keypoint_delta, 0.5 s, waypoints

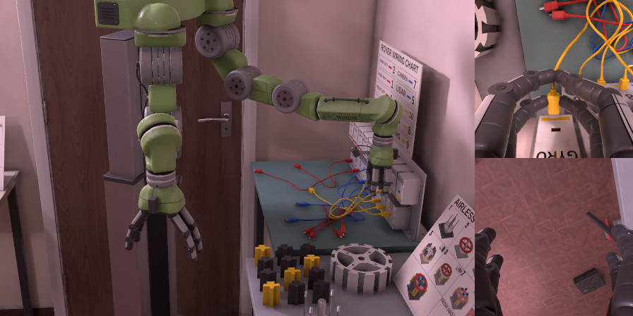R -153 654 1141, 0 100 0, 96 0 -29, 126, tips 18 -74 147, 18 74 147, -18 74 147, -18 -74 147. L 433 760 1679, -2 100 1, -1 -1 100, 0, tips 18 6 144, 18 -4 143, -18 -13 146, -18 13 146. Base. Camera 918, 0 37 93, 100 -1 0

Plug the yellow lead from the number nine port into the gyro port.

R500500500 L503501501501500501501500501t500489494i500516491m500525487r500474487 B500500500
